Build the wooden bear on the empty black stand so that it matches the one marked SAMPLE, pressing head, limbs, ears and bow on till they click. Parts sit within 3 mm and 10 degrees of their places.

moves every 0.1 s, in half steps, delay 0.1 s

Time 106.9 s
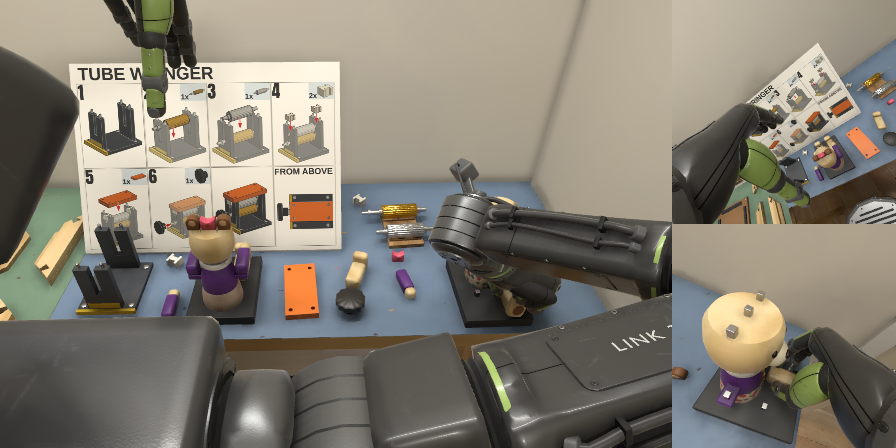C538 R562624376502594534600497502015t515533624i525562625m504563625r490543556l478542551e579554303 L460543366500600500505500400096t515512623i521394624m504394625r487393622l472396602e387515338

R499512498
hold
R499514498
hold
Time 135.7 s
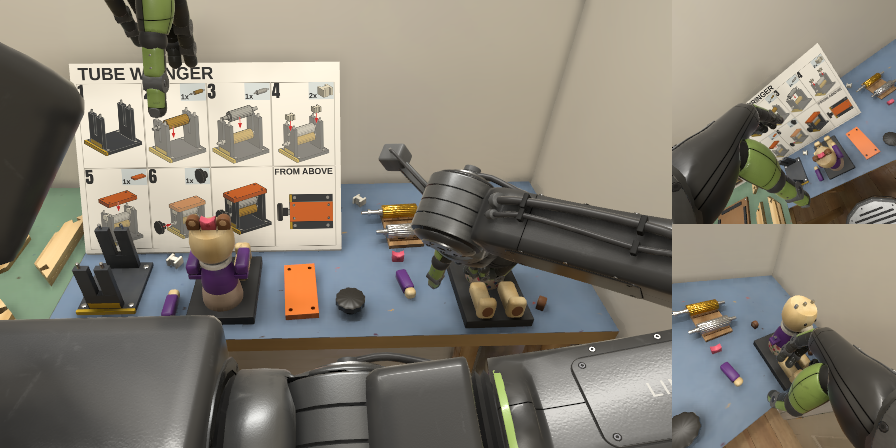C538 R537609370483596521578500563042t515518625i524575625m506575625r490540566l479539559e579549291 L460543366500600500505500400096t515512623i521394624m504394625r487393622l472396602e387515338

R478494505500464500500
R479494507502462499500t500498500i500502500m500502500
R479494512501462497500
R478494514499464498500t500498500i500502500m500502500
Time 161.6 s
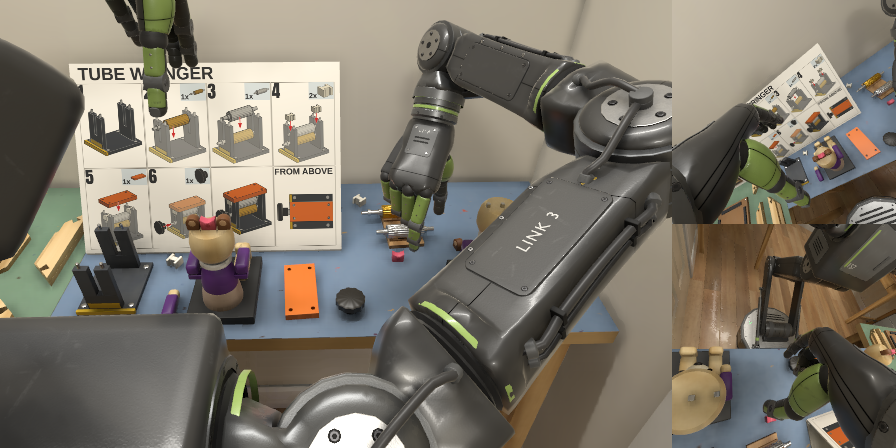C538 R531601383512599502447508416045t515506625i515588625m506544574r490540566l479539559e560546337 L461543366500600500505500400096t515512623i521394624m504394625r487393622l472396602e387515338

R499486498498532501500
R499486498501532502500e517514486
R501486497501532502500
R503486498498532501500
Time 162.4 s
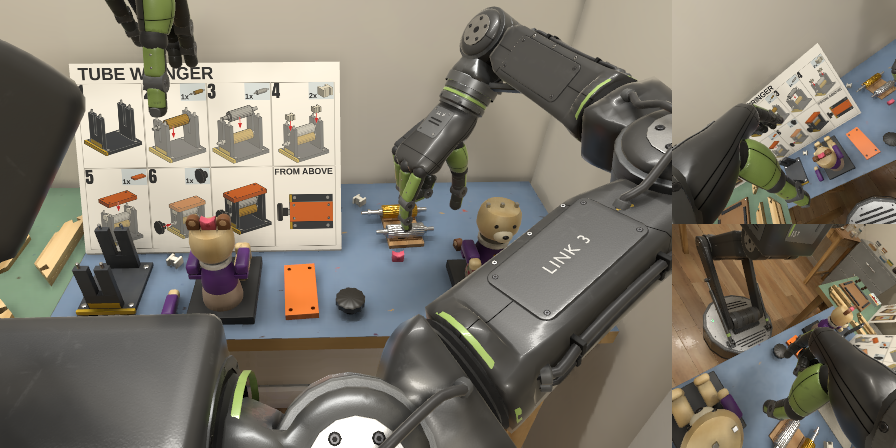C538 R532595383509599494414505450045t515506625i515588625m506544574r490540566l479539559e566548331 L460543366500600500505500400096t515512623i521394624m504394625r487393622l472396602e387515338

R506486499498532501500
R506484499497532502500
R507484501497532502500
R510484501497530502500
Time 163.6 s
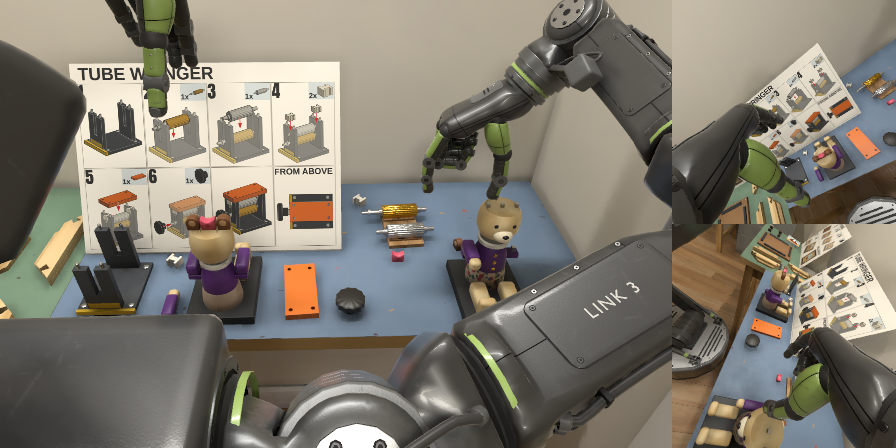C538 R541586385497599484402500518045t515506625i515588625m506544574r490540566l479539559e573553320 L460543366500600500505500400096t515512623i521394624m504394625r487393622l472396602e387515338

R507490501498514501500
hold
hold
hold
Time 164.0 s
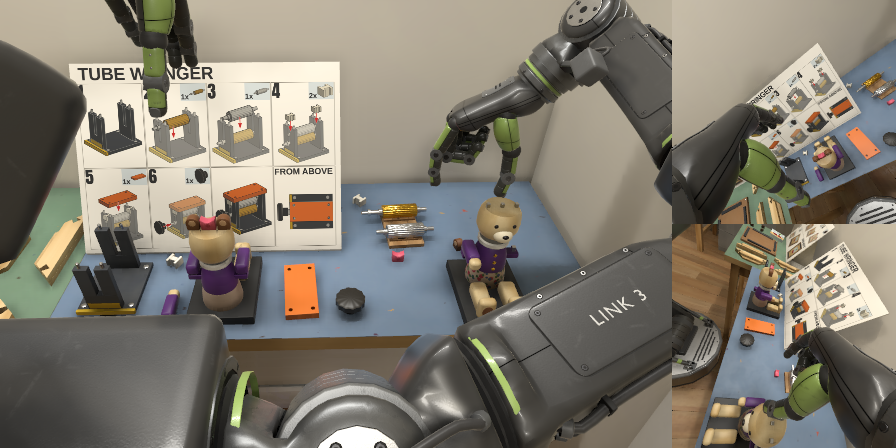C538 R542585385494598483404499526045t515506625i515588625m506544574r490540566l479539559e574554319 L460543366500600500505500400096t515512623i521394624m504394625r487393622l472396602e387515338

Lm500501500
Li498500500m500515500r500508501l500501501
Li496500500m500547485r500538496l502520507
Li495500500m501556465r502563471l505552499
Lm502543453r502555450l507563472
Li498500500m502519463r502529451l505543452
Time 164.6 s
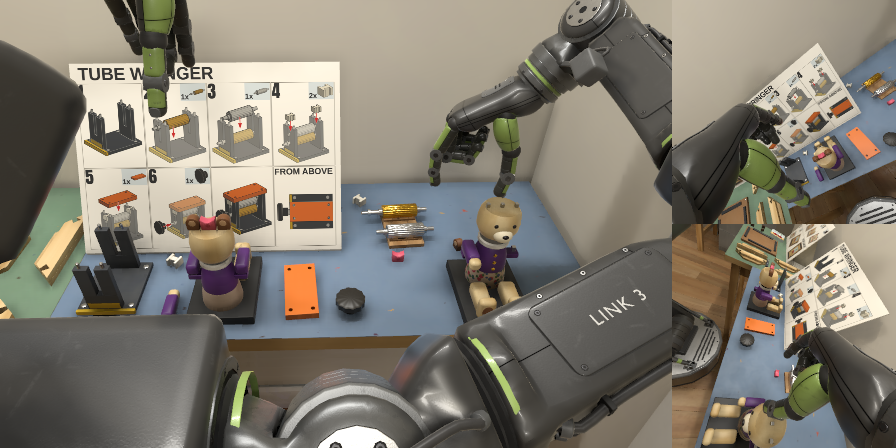C538 R542585385495598483404499526045t515506625i515588625m506544574r490540566l479539559e574554319 L460543366500600500505500400081t515512623i518394624m504438612r487432617l473418609e387515338

Lr501506472
Ll500500481
Lr501499497
L491504500t500496501i500504501m500500499r500499498l501500497
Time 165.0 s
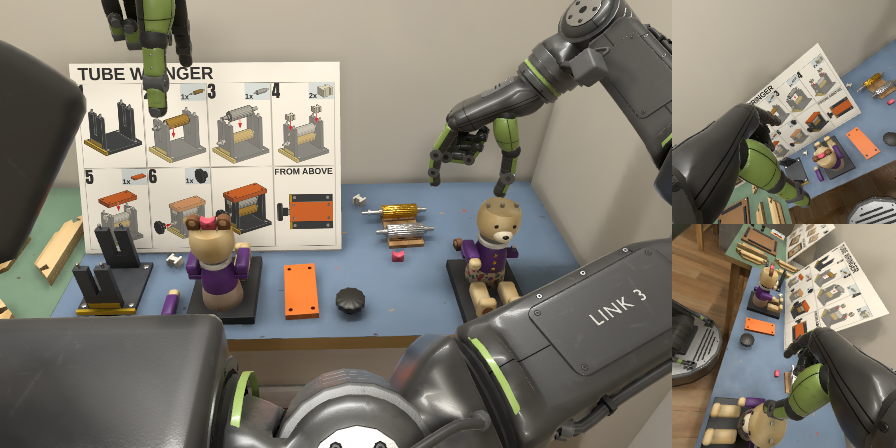C538 R542585385495598483404499526045t515506625i515588625m506544574r490540566l479539559e574554319 L460543366500600500505500400071t515512623i516395624m506457575r490460568l478461562e387515338

L479516503t500492502i500509502m500500497r500500497e479494491
L461530508i500507502m500500499r500500499e460498490
L447544511t499500500i500499500e448514501
L443558513t499500500i500498500m500500501e445526512
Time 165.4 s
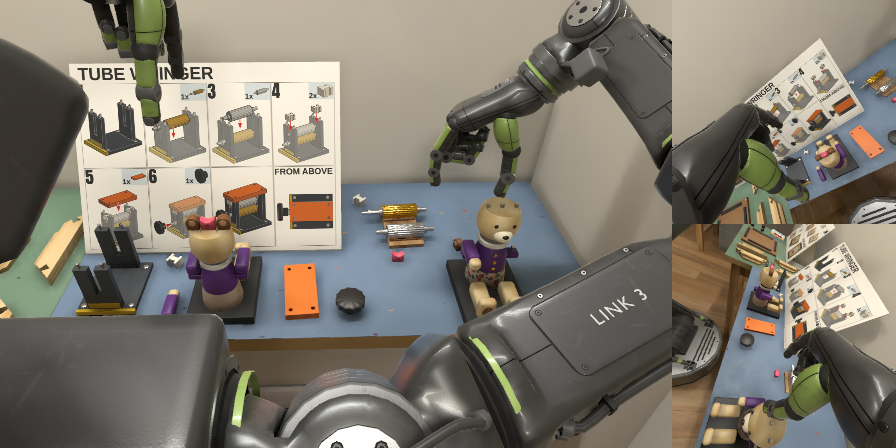C538 R543585385495598483404499526045t515506625i515588625m506544574r490540566l479539559e574554319 L456547367500600500505500400062t515506625i516402626m506457573r490460566l479461559e381514336

L445564512t500501500i499499500m500500501
L451566511t500495501i499505501
L459568509t501479503i500520503m500500498r500500498l500499499
L468572509t500497500i500503500m500500501r500500501l500500501
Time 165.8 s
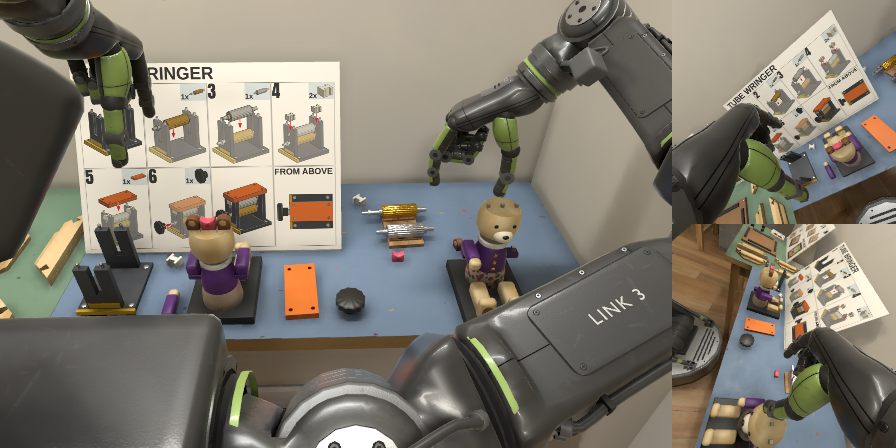C538 R542585385495598483404499526045t515506625i515588625m506544574r490540566l479539559e574554319 L445561370500600500505500400062t515506625i515401626m506457574r490460566l479461559e369521339

L479574507t500501499i500499499m500500501r500500501l500500501
L486578508499500503500t500507498i500493498r500500501
L490580508t500502499i500499499e496526518
L491580505t500498499i500502499
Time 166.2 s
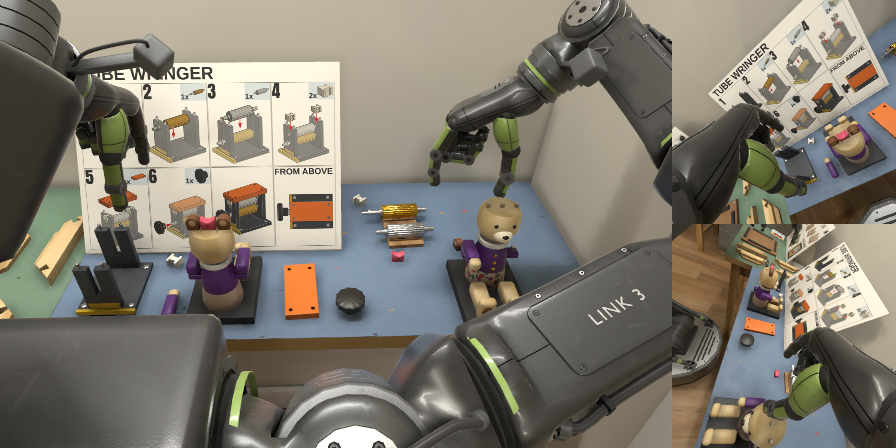C538 R542585385495598483404499526045t515506625i515588625m506544574r490540566l479539559e574554319 L440577373499600500505500400054t515501625i515406626m506457575r490460566l479461560e364529343

L494580501i500503500
L497582499t500497500i500504500
L501584497t500497500
L500580496t501485500i501515500m500500498r500500498l500500498
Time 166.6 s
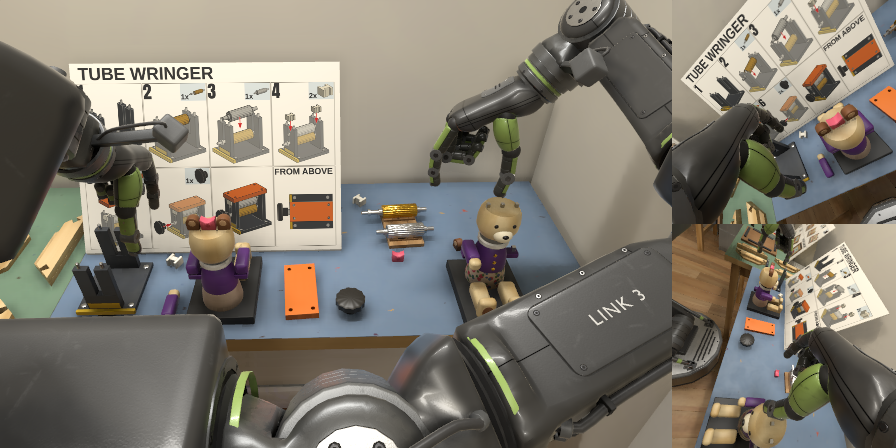C538 R542585385495598483404499526045t515506625i515588625m506544574r490540566l479539559e574554319 L439596374499600500505500400051t515499624i515409626m506457575r490460566l479461560e364536348

L500574496t500497500i500501500m500500499r499500500l500500499e512532521
L498560497t501485499i501514499m500500498r500500499l500500499e511526517
L498544497t499505500i499493500m500500501r500500501l500500501e508522514
L497524499e502512508
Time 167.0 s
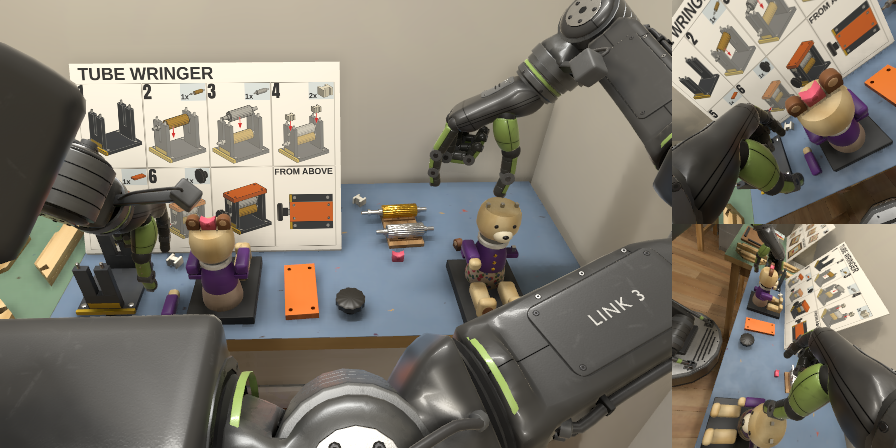C538 R542585385495598483404499526045t515506625i515588625m506544574r490540566l479539559e574554319 L440612373499600500505500400038t516490625i515417626m506457573r490460565l478461559e366543353

L497508499i499491500
hold
hold
hold
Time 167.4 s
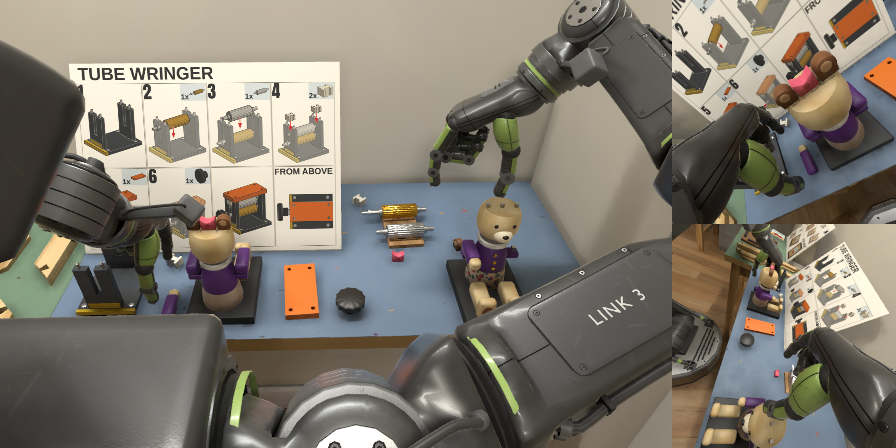C538 R542585385495598483404499526045t515506625i515588625m506544574r490540566l479539559e574554319 L439615373499600500505500400045t515495625i515412626m506457574r490460566l478461560e367545353

hold
hold
L496496497
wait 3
L499504498t500498500i500502500
L501512497502500499500t501491500i501508500m500500498r500500498l501500498
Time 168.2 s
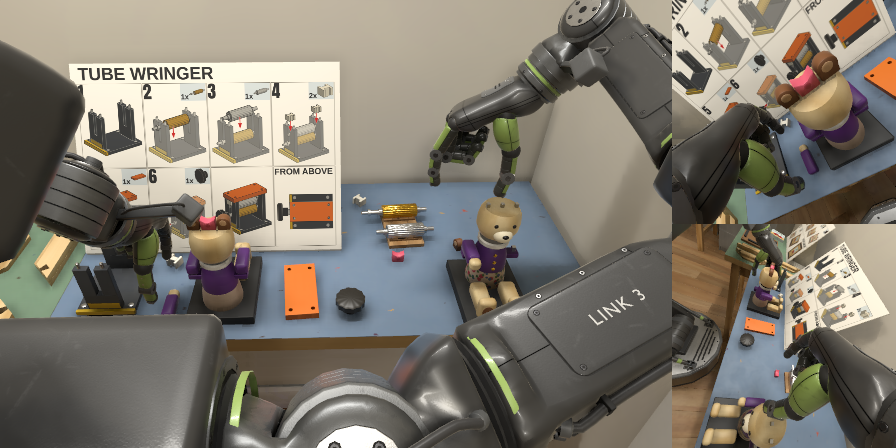C538 R542585385495598483404499526045t515506625i515588625m506544574r490540566l479539559e574554319 L439615373499600500505500400045t515495625i515412626m506457574r490460566l478461560e367545353

L503520496t501495500i501504500m500500499r500500499l501500500
L503524496t501487499i501512499m500500497r500500497l501500498
L503526496t500504500i500496500m500500501r500500501l500500501
L501524497
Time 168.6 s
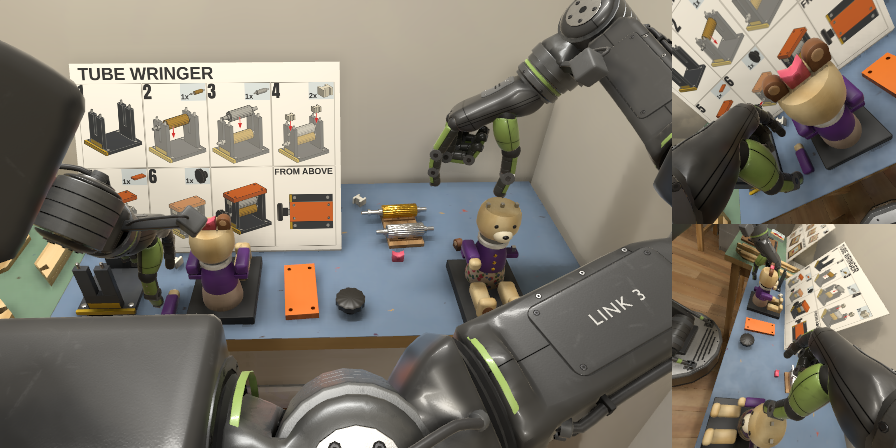C538 R542585385495598483404499526045t515506625i515588625m506544574r490540566l479539559e574554319 L440619373499600500505500400035t516488625i516418626m506457573r490460565l479461559e368547355

L499520498
L497512499501498497500
L496506497
L498500497500500500500
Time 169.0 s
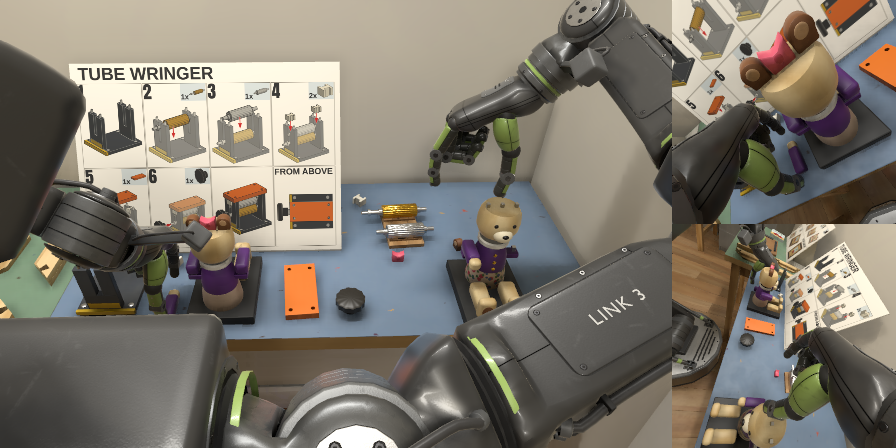C538 R542585385495598483404499526045t515506625i515588625m506544574r490540566l479539559e574554319 L440624373500600500505500400042t515492625i515414626m506457574r490460566l479461559e369551356

L499498498
hold
hold
L497502499
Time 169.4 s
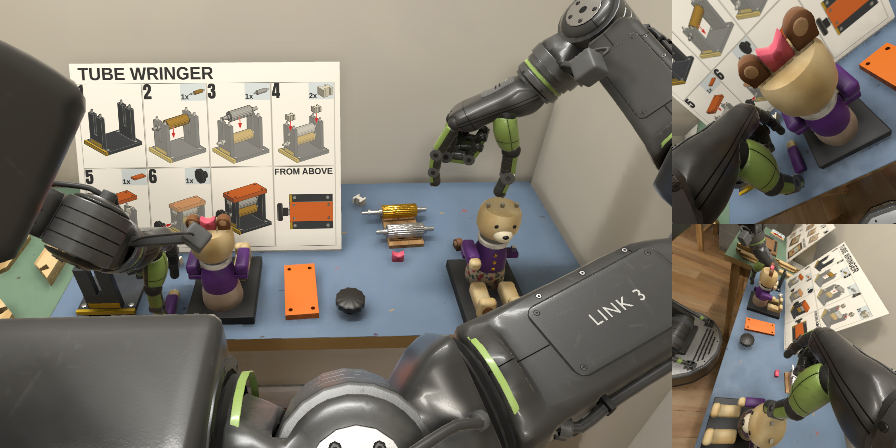C538 R542585385495598483404499526045t515506625i515588625m506544574r490540566l479539559e574554319 L440624373500600500505500400042t515493625i515414626m506457574r490460566l479461559e369551356

L497508499
L497510499
L497510499
L496510497
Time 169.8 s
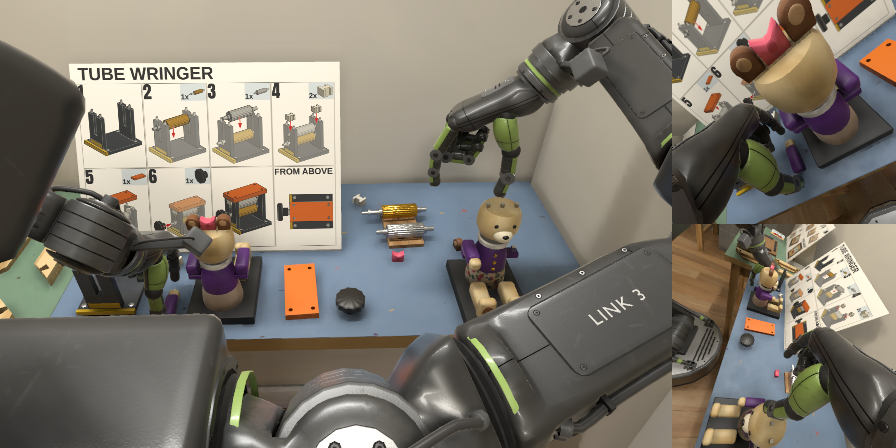C538 R542585385495598483404499526045t515506625i515588625m506544574r490540566l479539559e574554319 L440626373499600500505500400042t515493625i515414626m506457574r490460566l479461559e369552357

L498508497
L498506497
L499506498
L499506498
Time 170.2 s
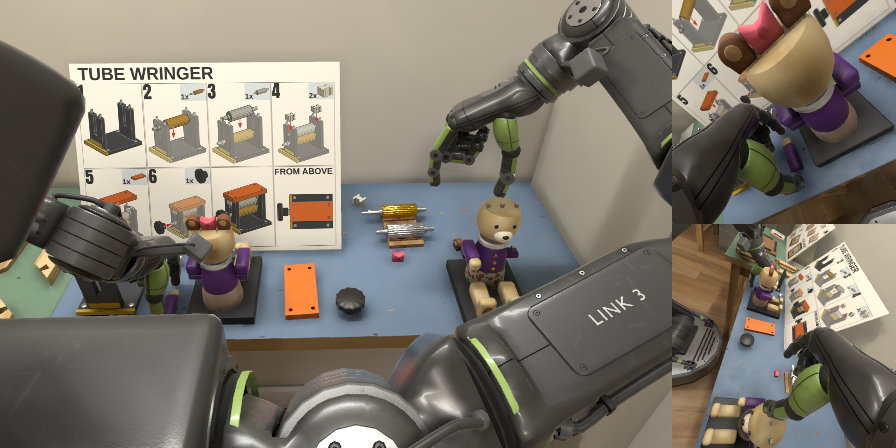C538 R542585385495598483404499526045t515506625i515588625m506544574r490540566l479539559e574554319 L440628373500600500505500400042t515493625i515414626m506457574r490460566l479461559e369553357

L499504498e505496502
hold
hold
hold
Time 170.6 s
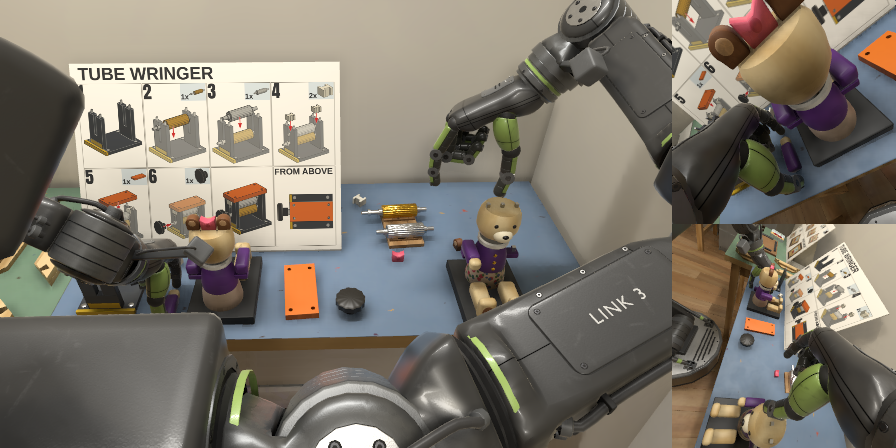C538 R542585385495598483404499526045t515506625i515588625m506544574r490540566l479539559e574554319 L440629373500600500505500400042t515493625i515414626m506457574r490460566l479461559e370553357

Lt500489500i500511500
hold
Lt500489500i500511500
Lt500502500i500501500
Lt500495499i500509499m500500499r500500499l500500499
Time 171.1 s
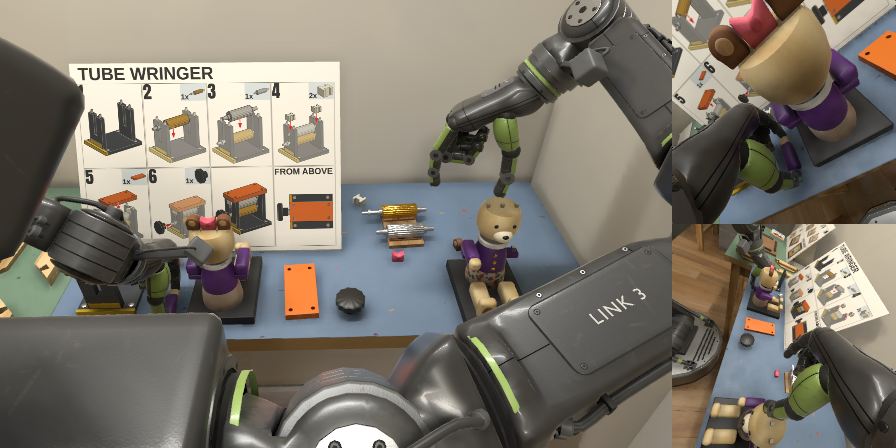C538 R542585385495598483404499526045t515506625i515588625m506544574r490540566l479539559e574554319 L440629373500600500505500400031t515485625i515421626m506457574r490460566l479461559e370553357

Lt501486498i502517497m500500497r500500497l501500497
Lt501478496i502521495
Lm500500497r500500497
Lt502476495i502522495m500500497r500500497l501500498
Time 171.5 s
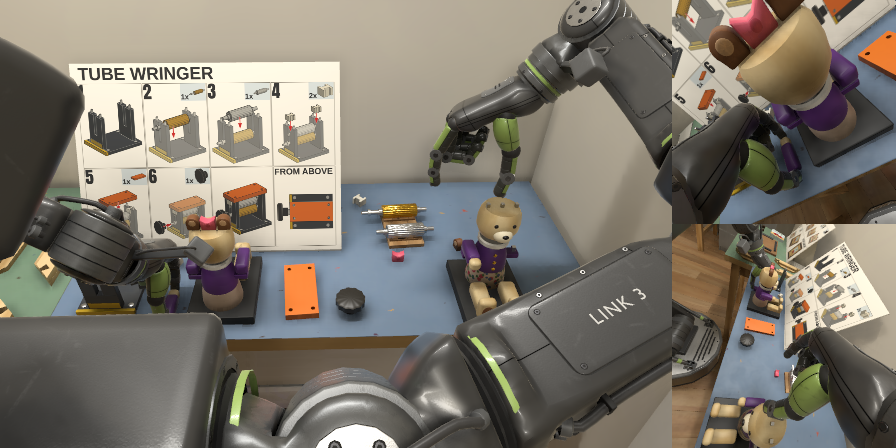C538 R542585385495598483404499526045t515506625i515588625m506544574r490540566l479539559e574554319 L440629373500600500505500400031t515486625i516424625m506457572r490460563l479461557e370553357

Lm500500497l501500498
Lm500500497r500500497l500500498
Lt501478496m500500497r500500497l500500498
hold
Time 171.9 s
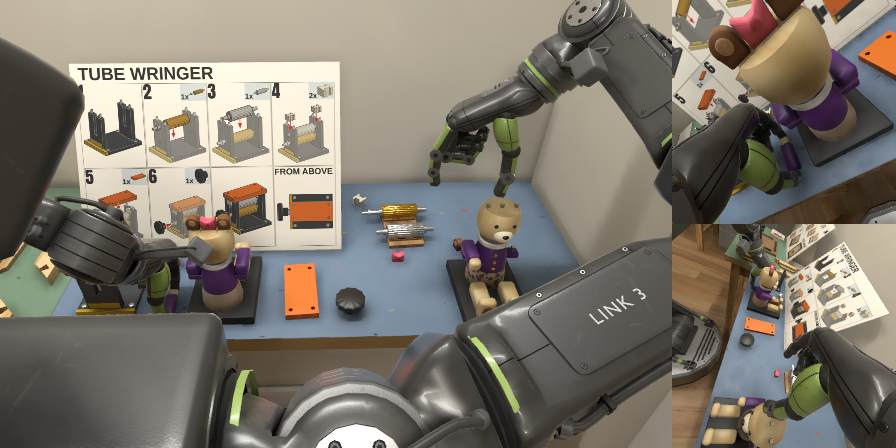C538 R542585385495598483404499526045t515506625i515588625m506544574r490540566l479539559e574554319 L440629373500600500505500400030t515485624i515424625m506456568r490460561l479461555e370553357

Lm500500497r500499498l500499498
hold
L497490499
L497474499t501477495m500499498r499499499l500499499
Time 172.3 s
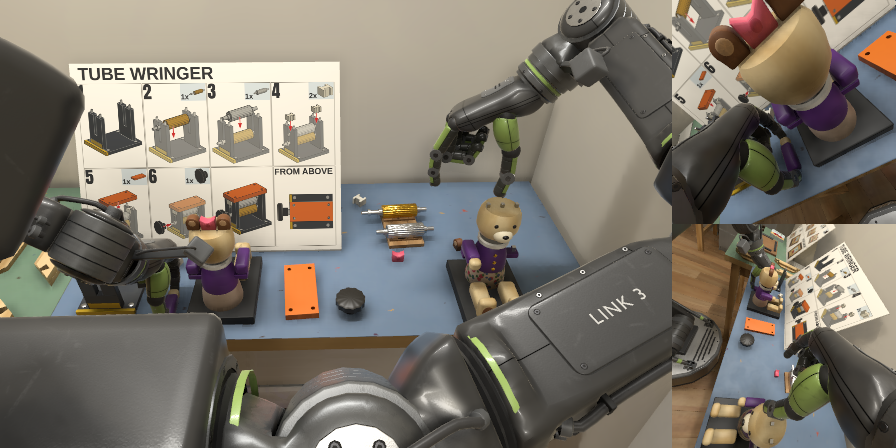C538 R542585385495598483404499526045t515506625i515588625m506544574r490540566l479539559e574554319 L440629373500600500505500400030t515485624i515424625m506456565r491459558l479460552e370553357

L497454499
L496434497
L495418496t501478496r500499499l500499499
L495412496e487448473
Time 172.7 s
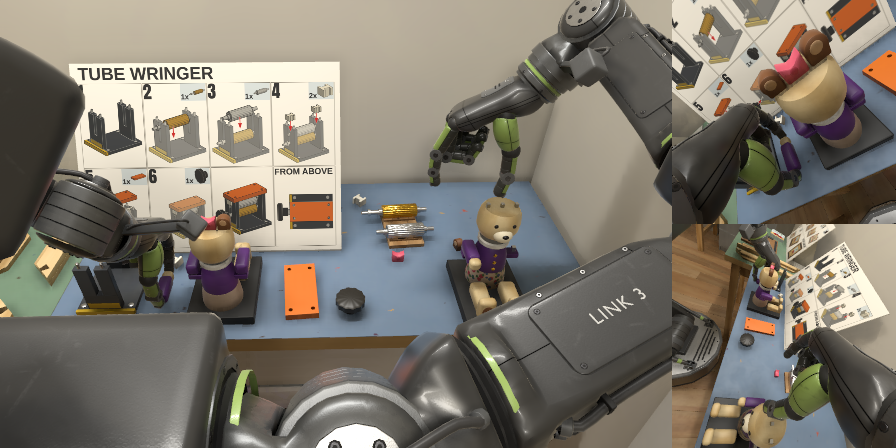C538 R542585385495598483404499526045t515506625i515588625m506544574r490540566l479539559e574554319 L440618373500600501505501400030t515485624i515424625m506455563r490459557l478459552e368548355

L496408497e488446470
L496406497e488452470
L498412497500502500500
L499428498500508500500
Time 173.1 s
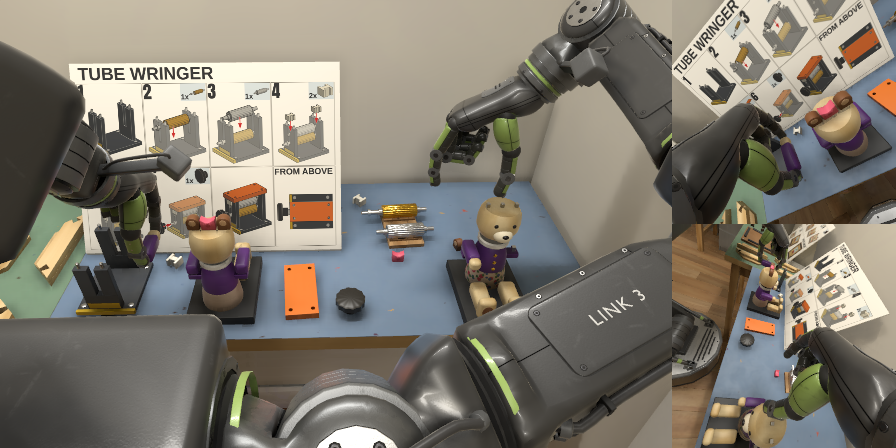C538 R542585385495598483404499526045t515506625i515588625m506544574r490540566l479539559e574554319 L439598373500600501505501400030t515485624i515424625m506455563r490458556l478458551e364537349

L504442503500516500500
L512452505500524500500
L522458506500528500500
L530464509500532500500t502477496r500499499
